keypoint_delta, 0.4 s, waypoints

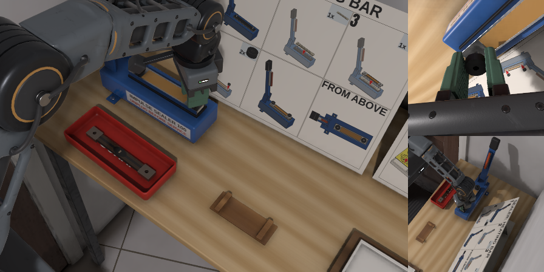R -3 711 604, 0 100 0, -32 0 95, 24. Camera 815, 2 81 58, 100 -2 0

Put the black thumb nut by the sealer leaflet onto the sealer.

R500508500498500506502500493
